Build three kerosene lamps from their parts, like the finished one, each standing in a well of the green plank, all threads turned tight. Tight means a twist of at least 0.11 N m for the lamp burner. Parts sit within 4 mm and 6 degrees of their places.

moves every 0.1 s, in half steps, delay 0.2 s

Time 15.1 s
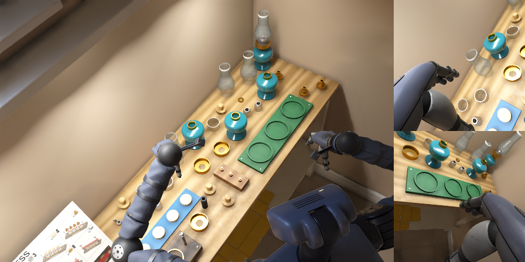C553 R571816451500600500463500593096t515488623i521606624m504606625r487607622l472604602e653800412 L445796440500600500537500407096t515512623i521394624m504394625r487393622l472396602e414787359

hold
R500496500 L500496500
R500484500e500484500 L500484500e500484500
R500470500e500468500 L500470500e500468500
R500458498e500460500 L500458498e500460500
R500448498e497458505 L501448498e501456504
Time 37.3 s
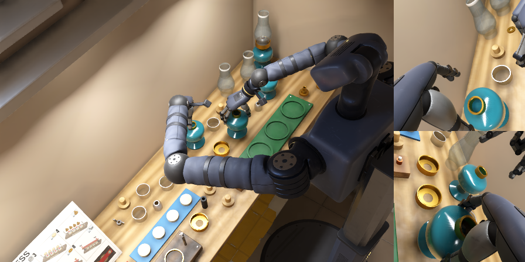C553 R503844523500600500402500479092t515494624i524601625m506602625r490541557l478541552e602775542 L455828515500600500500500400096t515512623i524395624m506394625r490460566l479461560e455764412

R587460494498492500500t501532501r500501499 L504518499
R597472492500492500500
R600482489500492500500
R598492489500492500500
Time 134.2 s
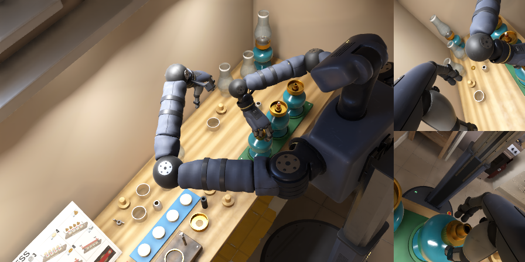C553 R525834493500600499570500429051t515514624i524579625m506580625r490540566l479539560e580780532 L474775495500600500449500414080t515501624i524407625m507406625r490459566l479461560e451749401

hold
R499500502t500504500i500496500m500495500
Rt500512500i500488500m500488500
R498500500t500512500i500488500m500488500
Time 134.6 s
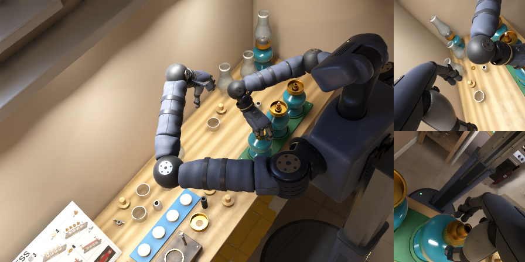C553 R525834493500600500573500431051t515514624i524579625m506580625r490540566l479539560e578779531 L474775495500600500449500414080t515501624i524407625m507406625r490459566l479461560e451749401

Rt500501500i500501500m500499499
Rt500506499i499500499m500498498r500500498l500500499
Rt501514497i499497499m500495497r500500497l500500497
R500506500t501516497i499494499m500492498l501500497
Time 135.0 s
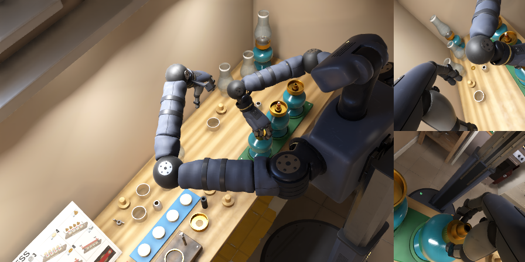C553 R525834493500600500572500431040t515518625i524573626m506574626r490540566l479539560e578779531 L474775495500600500449500414080t515501624i524407625m507406625r490459566l479461560e451749401

R500508500500506500500t501517497i499491499m499490498r500500497
R500508500500540500500r500500497l501501497e529506512
R500508500500578500500e561514523
R500508500500596500500r500500497l500500498e580520524
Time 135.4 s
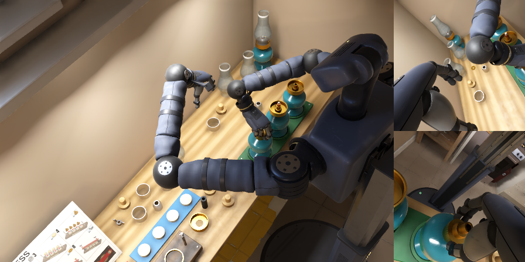C553 R525834493500600500568500427037t516521624i523573625m506574625r490540563l480539557e578780531 L474775495500600500449500414080t515501624i524407625m507406625r490459566l479461560e451749401

R500508502500600500500r500500497l500500498e588520522
R499508502500600500500
R499508502500600500500
R499508502500600502500t500516496r499501498l500501498
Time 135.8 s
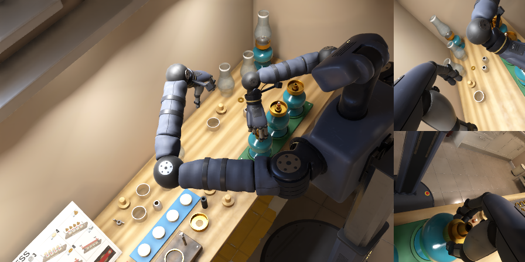C553 R525834493500600501504501400037t516521624i523572625m506574625r491540559l479540553e593782536 L474775495500600500449500414080t515501624i524407625m507406625r490459566l479461560e451748400

R499508504500598502500
R499506504498596500500
R499506504500596500500r500501499l500501499
R499508504500594500500
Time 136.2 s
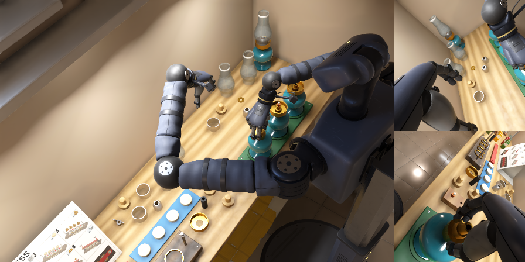C553 R525834493500600500435501424037t516521624i523573625m506573625r490541557l479541551e611785538 L474775495500600500449500414080t515501624i524407625m507406625r490459566l479461560e451749400

R501508504500594500500
R501506504502596500500t499516496r500502499
R499506504502600500500
R499506506500600500500
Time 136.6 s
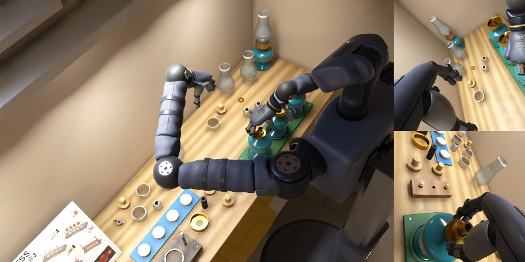C553 R525834493500600500401500484037t516521624i523572625m506573625r490542556l478542551e620791534 L474775495500600500449500414080t515501624i524407625m507406625r490459566l479461560e451749400

R501506506502600500500
R503506503502600500500
R503506503502598500500
R503506503501568498500
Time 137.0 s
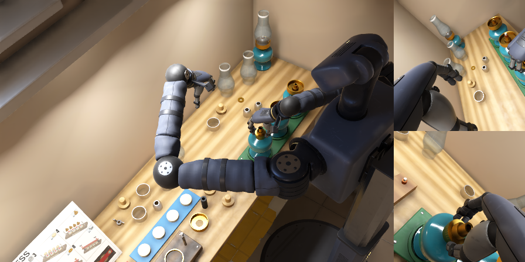C553 R525834493499600500417500556037t515520624i523572625m506573625r490543556l478542551e615807521 L474775495500600500449500414080t515501624i524407625m507406625r490459566l479461560e451748401

hold
R503506503500506498500
hold
Rt499515498i500494499m501493498
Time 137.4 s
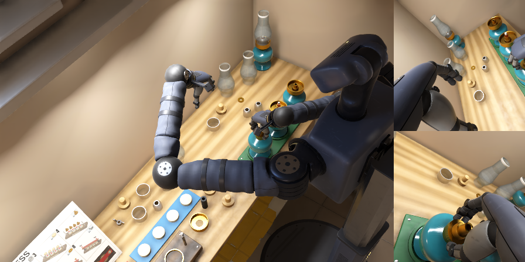C553 R524835493499600500444500583037t515520624i523572625m506573625r490543556l478542551e606815509 L474775495500600500449500414080t515501624i524407625m507406625r490459566l479461560e451748401

R503504503t500506499i500498499m500497499
R503502503t500499500i500501500m500501500
R503500503t500498500i499502500m499502500
R502500501500498500500t500497500i499503500m500503500
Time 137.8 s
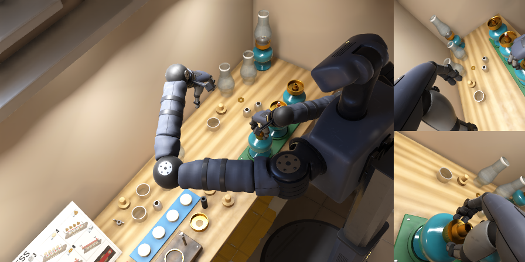C553 R525834493500600500445500583038t515519624i524572625m506573625r490543556l478542551e606815509 L474775495500600500449500414080t515501624i524407625m507406625r490459566l479461560e451748401

R502500501500466500500t500497500i500504500m500504500e522480534
R500500500500426500500t500496500i500506500m500505500r500498504l500499503
R500498502500408500500t500498500
R502498501500402500500i500503500m500502500r500498507l501498506
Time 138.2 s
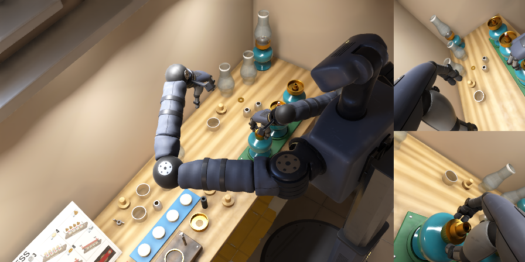C553 R525835493500600500430500572046t515516624i523576625m506577625r490543556l478542551e608813512 L474775495500600500449500414080t515501624i524407625m507406625r490459566l479461560e451749401

R502498500498402500500l500499503e546428573
R500498498498402500500
R500500500498404500500r500500502l500500502
R500500500498406500500r500500502
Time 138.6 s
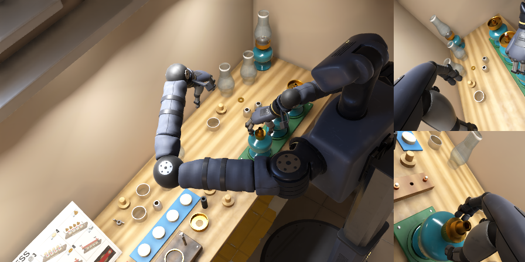C553 R525835494501600501400501506051t515514624i523580625m506580625r490541563l478539556e619800527 L474775495500600500449500414080t515501624i524407625m507406625r490459566l479461560e451749401

R498498500498406500500r500500502
R499498502498406500500r500500502l500500502
R498498500498406500500
R498498499498404500500l501500501
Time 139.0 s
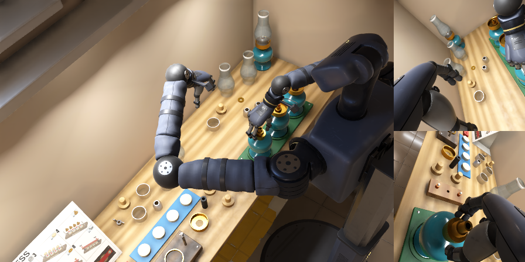C553 R525835494501600501421501438051t515514624i523580625m506580625r490541565l478539558e617786538 L474775495500600500449500414080t515501624i524407625m507406625r490459566l479461560e451749400

R500498498498402500500
R500498500498402500500
R500500500500402500500
R500500500500402500500
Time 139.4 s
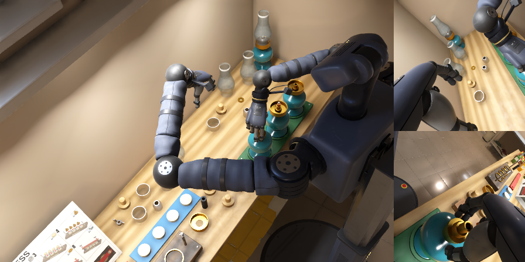C553 R525834494500600500483500401051t515514624i523580625m506580625r490541566l479539559e603782539 L474775495500600500449500414080t515501624i524407625m507406625r490459566l479461560e451748401

R500500498502402500500
R500500498502404500500
R500500500501430498500
R500500500502468500500
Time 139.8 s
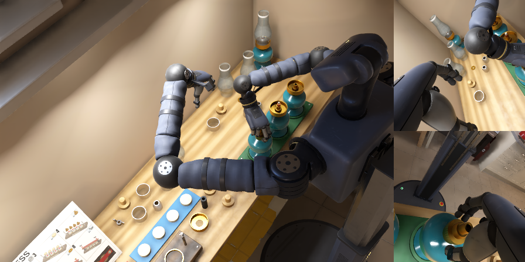C553 R525834493499600500555500416051t515514624i523580625m506580625r490541566l479539559e585780535 L474775495500600500449500414080t515501624i524407625m507406625r490459566l479461560e451748401

hold
R502500501500500500500
hold
Rt500501500i500499500m500499500
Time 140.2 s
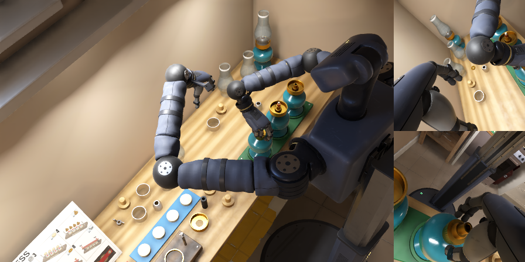C553 R525834493500600500573500432051t515514624i523580625m506580625r490541566l479539559e577779532 L474775495500600500449500414080t515501624i524407625m507406625r490459566l479461560e451748401

Rt500509500i500491500m500491500
Rt500512500i500488500m500488500
R500500500500502500500t500507500i500492500m500492500
Rt500508498i500499499m500497498r500500499
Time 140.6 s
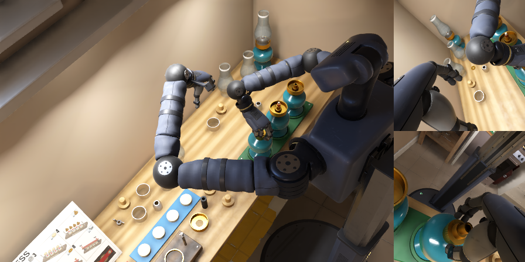C553 R525834493500600500573500431041t515519624i523575625m506575626r490541566l479539559e577779532 L474775495500600500449500414080t515501624i524407625m507406625r490459566l479461560e451749401

Rt501521495i499494498m500492496r500500497l500500498
Rt503532490i498488496m500486494
Rt503530491r500500497l501500497
Rt503531490i498484496m500482494r500500497
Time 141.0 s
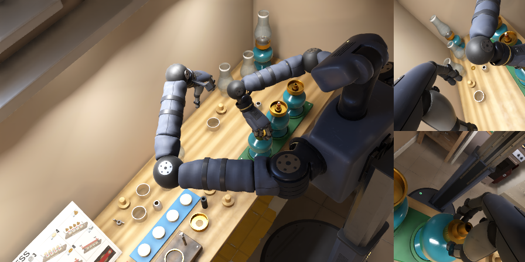C553 R525835494500600500572500431037t515521624i524573625m506574625r490541564l479539558e577779532 L474775495500600500449500414080t515501624i524407625m507406625r490459566l479461560e451749401

R502504500t502522494i499489498m500486496l501500498
R502514500t502521495m500487497r500500497l500500498
R502516500500524500500t502523494l500500498e518506506
R500516500500564500500t502527492i499488498m499486496r500500497l500500498e547514518
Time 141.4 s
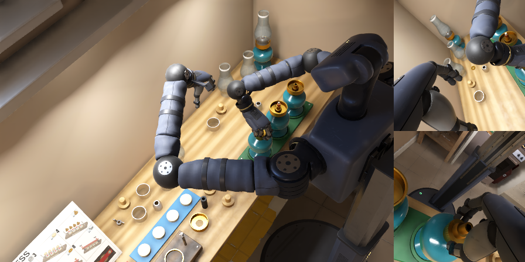C553 R525835494500600500572500431036t515522624i524572625m506574625r490540561l480539555e578779532 L474775495500600500449500414080t515501624i524407625m507406625r490459566l479461560e451749401

R500516502500590500500t502530490i498486497m499485495l500501498e573522524
R502514501500598500500t502532490i498485497m499484495r500501498l500501498e586524523
R500514502500600500500t502531490m500484495r499501498e591520520
R500514502500600500500l500501499
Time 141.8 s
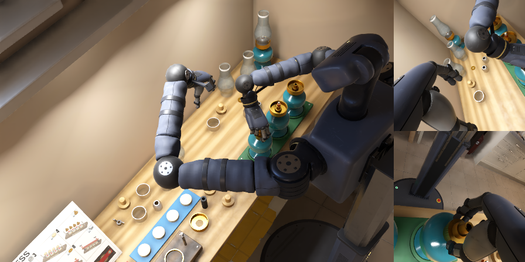C553 R525835493500600501530501405036t516522624i524572625m505573625r491540558l479540553e586780535 L474775495500600500449500414080t515501624i524407625m507406625r490459566l479461560e451749400

R500514502500600500500
R499514502500600500500r500501499l500501499
R499514504498598500500
R499514504498596500500e565526487
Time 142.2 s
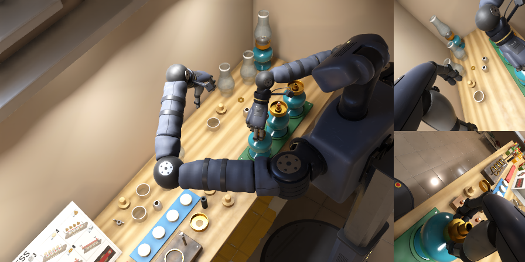C553 R525835493500600501457501410036t516522624i524572625m506573625r490541557l478541551e605783539 L474775495500600500449500414080t515501624i524407625m507406625r490459566l479461560e451749400

R499514504500596500500r500502499e552550467
R499514504500596500500e539562456
R501514504500598500500e521566448
R499514504500600498500
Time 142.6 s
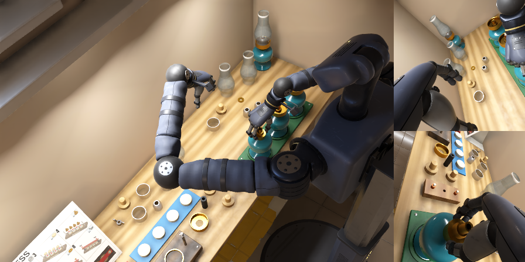C553 R525835493500600500408500461036t517522624i524572625m506573625r490543556l478542551e619789536 L474775495500600500449500414080t515501624i524407625m507406625r490459566l479461560e451749400

R499514506501602498500
R500514508501602498500
R502514508501602498500
R504514509501602498500t511531490m499482494
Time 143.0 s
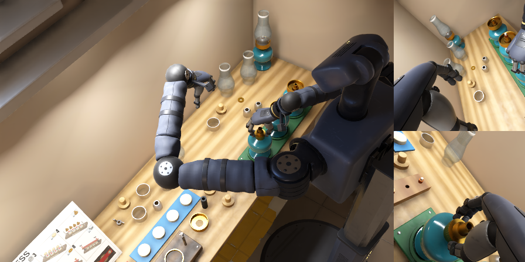C553 R525835492500600500406500533035t511523623i525572625m506574625r490543555l478542551e619804524 L474775495500600500449500414080t515501624i524407625m507406625r490459566l479461560e451749400

R504512507501580498500e452536435
R504512507501540498500t518530491e477514471
Re496504493
R506510507t516531490i496485496
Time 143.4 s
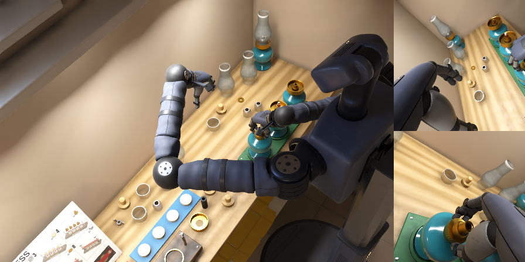C553 R524835493499600499442500582035t508523623i526572625m506574625r490543555l478542551e608816507 L474775495500600500449500414080t515501624i524407625m507406625r490459566l479461560e451748400

hold
R503510503502504500500t513530491m499485495
R503508503t507515497i498492498m500493498
R503504503t499500500i501500500m501500500
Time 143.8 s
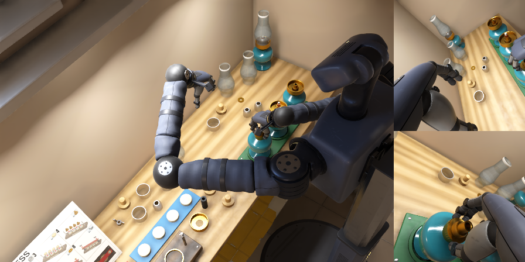C553 R525835493500600500443500582035t512522624i526572625m506573625r490543555l478542551e607816507 L474775495500600500449500414080t515501624i524407625m507406625r490459566l479461560e451748400

R503500505t499499500i500501500m500502500
R501496504t499497500i500503500m500503500
R500488502500502500500t499497500i499504500m500504500
R500476500t501493500i499506500m500506500r500498502l500499502
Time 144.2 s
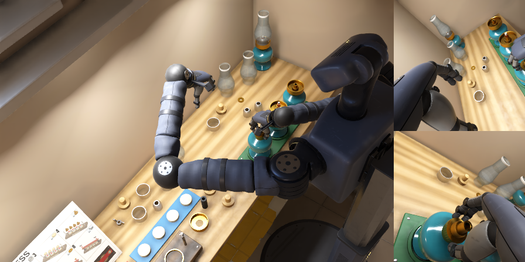C553 R525835493500600500444500583039t512520624i527574625m506575625r490543555l478542551e607816506 L474775495500600500449500414080t515501624i524407625m507406625r490459566l479461560e451748401

R493468496500490500500t502494500i498504500m500503500r500499504l500499503
R479464489500474500500t503496500r500498507l501497504
R458476477500466500500t502499500l501498505
R434494464500464500500r500500504l500500503
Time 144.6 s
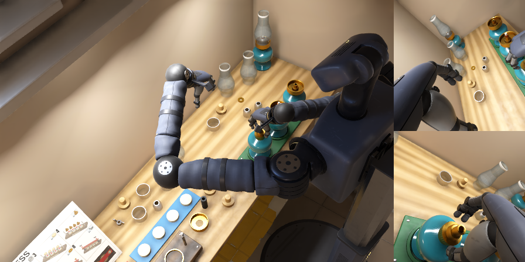C553 R524830493500600500440500580051t513513624i525580625m506580625r490542558l478541553e605815507 L474775495500600500449500414080t515501624i524407625m507406625r490459566l479461560e451748401

R422508457500462500500t501501500r500500502l500500503e444486499
R419516453500462500500r500500502e446486498
R420522455500462500500e451488493
R422530457498462500500r500500502l500500502e456488490
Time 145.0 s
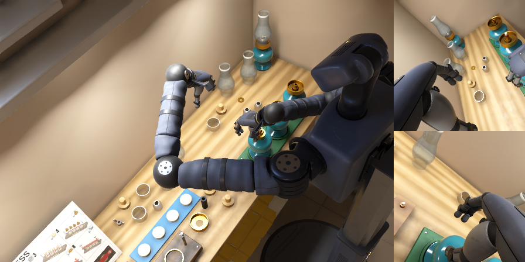C553 R509829485500600500420500560051t514513624i524580625m506580625r490541564l478539557e595812508 L474775495500600500449500414080t515501624i524407625m507406625r490459566l479461560e451748401

R427540460499462502500r500499501e463490490
R434550462500464502500r500499501e467492489
R446556470500464502500
R460558477499462502500
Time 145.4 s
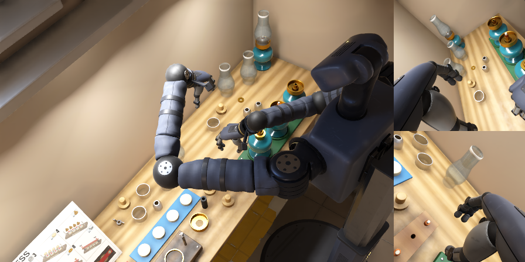C553 R492836476501600500406500534051t515514624i524580625m506580625r490541566l478539560e584810506 L474775495500600500449500414080t515501624i524407625m507406625r490459566l479461560e451748401

R476552487498462500500
R490542494498462500500
R498528500499474502500
R500512502499490502500
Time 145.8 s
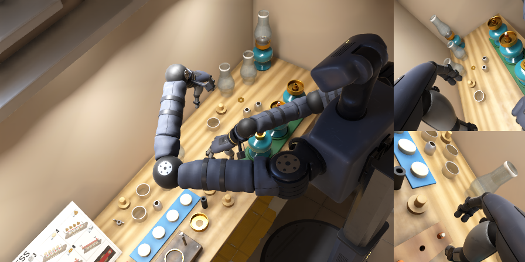C553 R484848471501600500400501506051t515514624i524580625m506580625r490540566l478539560e580808506 L474775495500600500449500414080t515501624i524407625m507406625r490459566l479461560e451748401

hold
R502500500500500500500
hold
R500500498e492484516
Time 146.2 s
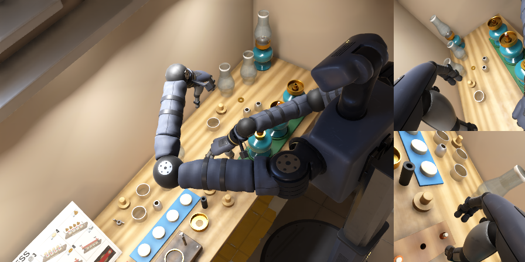C553 R484850471500600500400500498051t515514624i524580625m506580625r490540566l478539560e581807508 L474775495500600500449500414080t515501624i524407625m507406625r490459566l479461560e451749401

Re482464535
Re477452542
Re475448543
Re474444539
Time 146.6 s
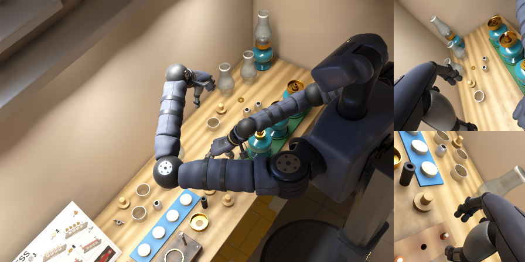C553 R484850471500600500400500498051t515514624i524580625m506580625r490540566l478539560e579803511 L474775495500600500449500414080t515501624i524407625m507406625r490459566l479461560e451748401

Re473442533
Re472442527
Re477458518
hold
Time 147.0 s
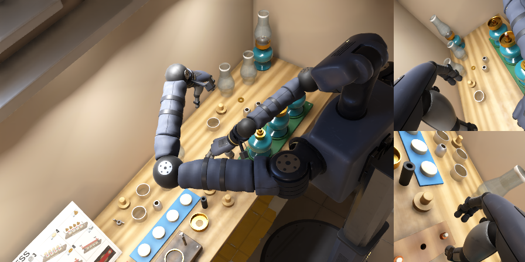C553 R484850471500600500400500498051t515514624i524580625m506580625r490540566l478539560e573791520 L474775495500600500449500414080t515501624i524407625m507406625r490459566l479461560e451748400

hold
hold
R502522501t500502500i499497500m500498500
R502544501t500511500i499489500m500489500
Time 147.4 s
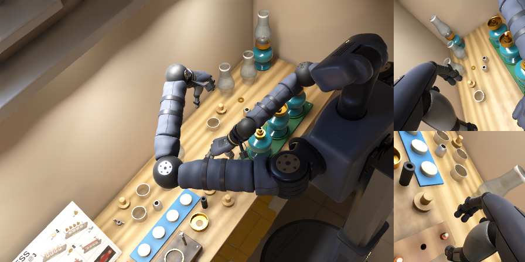C553 R484850471500600500400500498051t515514624i524580625m506580625r490540566l478539560e570786522 L474775495500600500449500414080t515501624i524407625m507406625r490459566l479461560e451748400

R500548500t500512500i500488500m500488500
R498542500t500511500i500489500m500489500
R500532500t500502500
R502520500t500502500m500497500
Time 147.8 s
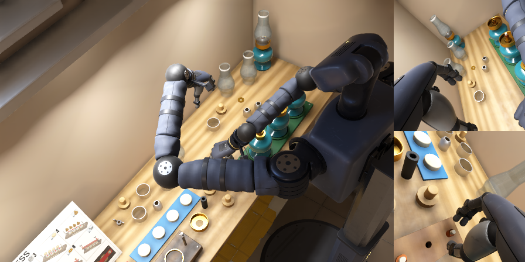C553 R484859471500600500400500498030t515524624i524569625m506569625r490540566l478539560e571790520 L474775495500600500449500414080t515501624i524407625m507406625r490459566l479461560e451748400

R502510500t500502500
R500502500t500503500
Ri500498500m500498500
Rt501506499i500496499m500496499r500500498l501500498
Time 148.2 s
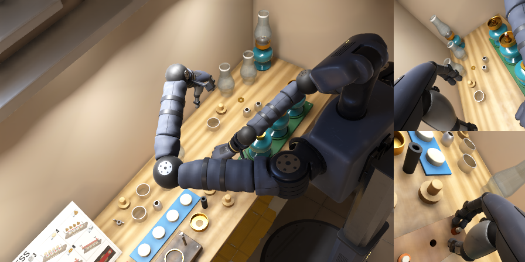C553 R484863471500600500400500498023t515527624i524565625m506565625r490540566l478539560e572792518 L474775495500600500449500414080t515501624i524407625m507406625r490459566l479461560e451748401

Rt500501500i500499500m500499500r499500500l501500500 Lt500496500i499504500m500504500
R500500500500498500500t500501500i500497500m500497500r500500501 L503498495t500488500i499512500m500512500
Rt500502501i500496501m500496501r500500501l500500501 L506498492500498500500i500512500m500512500
Ri500495500m500495500 L508496490t500489500i500512500m500512500
Rt500504500i500494500m500495500 L508496490500496500500t500490500i500512500m500512500
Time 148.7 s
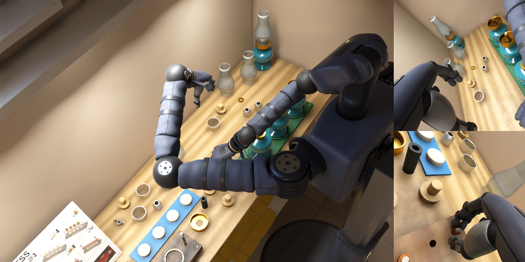C553 R484863471500600500400500497017t515530624i524563625m506562625r490540566l479539559e572792518 L474775495500600500449500414071t515496624i524411625m507410625r490459566l479461560e451748400

Rt500505500i500494500m500494500 L506496490t500490500i500512500m500512500
Rt500505500i500494500m500497500 L506498492500498500500t500490500i500512500m500512500
Rt500501499i500498499 L508500490500498500500t500490500i500505500m500505500
R502498500t500506498i499498499m500497498r500500499l500500499 L511502487500498500500t500491500i500504500m500505500
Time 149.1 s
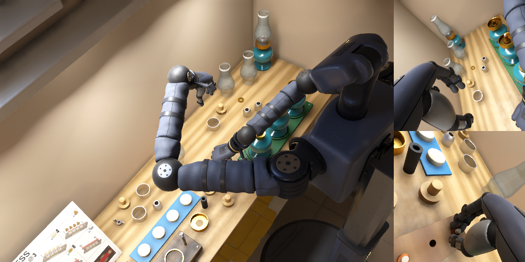C553 R484863471500600500400500497008t515533625i524556626m506557626r490540566l479539560e572792518 L476775493500600500451500413041t515483625i524428625m507427625r490459566l479461560e451748398

R502492500i499498498r500500497l501500497 L513504485500496500500t501497499i500503499m500503499l500500499e498492484
R500482500i499498499e496488509 L512504483t500498500i500502500m500502500l500499500e500494482
R500464502500498500500t500505498r500500497l501500497e495474514 L512504483500498500500t500497500i500502500m500501500l500500499
R502448501500496500500r500500497e496468519 L512506483500498500500t500493498i500503499m500503499r500500498l500500498
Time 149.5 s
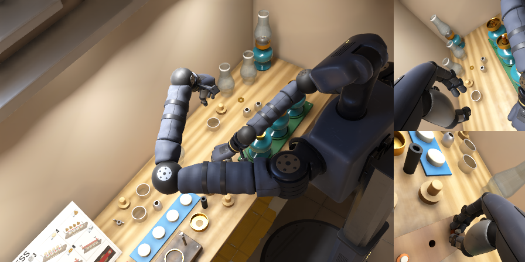C553 R484862471500600500400500497006t515534624i524555626m506556626r490540565l479539559e572792519 L478775490500600500453500412023t515472624i524435625m507434625r490460566l479461560e450748395

R507434504500494500500l500501498 L514508482500496500500t500499500i500501500m500501500r501500500l501500500
R511420512500494500500 L514508482i500498500r500500501l500500501
R522414522500494500500t500505499r500501499l500501499 L514510482500498500500m500499501
R534414531500492498500e524444550 L516512482500498500500
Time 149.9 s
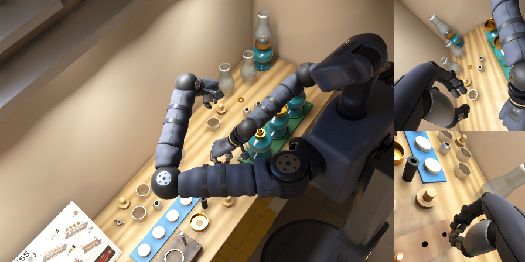C553 R485851472500600500400500494006t516534624i524555625m506556626r490540561l479539555e571786523 L481776486500600500455500411016t515468623i524438625m507437624r490460565l479461558e450748391

R542418539500492498500r500501499l500501499e537442553 L516512480m500499500
R550426548500494500500t500506499i500497499m500496498r499501498e551446552 L516514480500498500500l501500500
R558436554500494500500l500500498e563448551 L516514480500496500500
R563442557500494498500 L517518477
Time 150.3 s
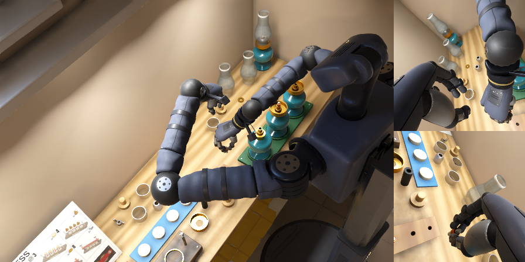C553 R492832478500600500401500489006t516534624i524555625m506556626r490541560l479540554e577774534 L484779482500600500456500410021t515471624i524435625m507435625r490460566l478461560e450749387

R566450560500494498500t500507498i499497499m499496498r500501499l500500499 L527536465498494500500
R567458564500492500500r500501499 L536556450500492500500
R569464564500492500500 L539570448500492498500
R571466563500494498500 L536576452500490498500
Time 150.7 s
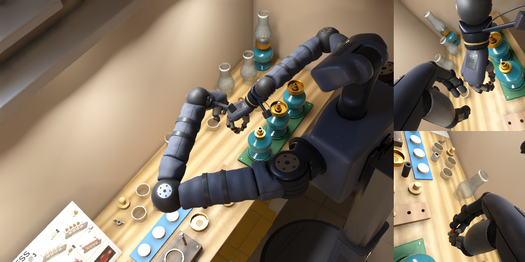C553 R505819491500600500401500484006t516534624i524555625m507556626r490542558l478541553e593764544 L488784476499600500460500409021t515471624i524435625m507435625r490460566l479461560e451750381

R571472567500494498500t500505498e600460513 L530582460500490500500
R572478569500494498500t500506498e600462505 L525584467500492500500
R572482569500494498500 L522588472500492500500
R574484569500494500500t500505498i499498499m500497498 L517590475500490500500
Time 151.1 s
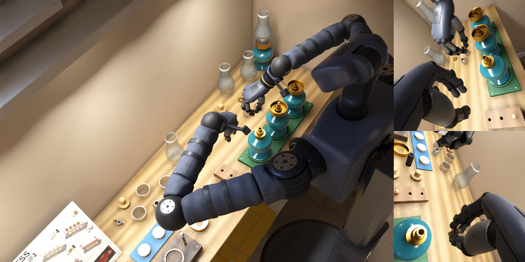C553 R521812505500600500402500479006t516535624i524555625m506556625r490542558l478541552e615755549 L496801466500600500466500406021t515471624i524435625m507435625r490460566l479461560e453756371

R574488569500494500500t500505499m500497499 L516592480500490500500
R574490569500492498500t500504499r500500501l501500501 L512592483500492502500
R574496571500492498500 L509594488500492502500e512536497
R574500571500494500500i500498500 L506592490500492500500
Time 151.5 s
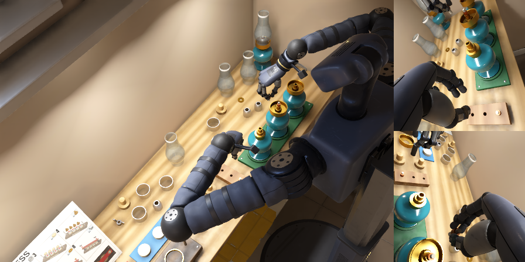C553 R537808521499600500403499475006t516534624i523555625m506556625r490542558l478541552e638751546 L500821460501600500473500404021t515471624i524435625m507435625r490460566l479461560e456764366

R574504571500494500500 L503584493500492500500
R573508567500492498500 L501570496500490500500
R563512559500492498500 L500552498500490502500
R551518550502492500500 L500538500500492502500
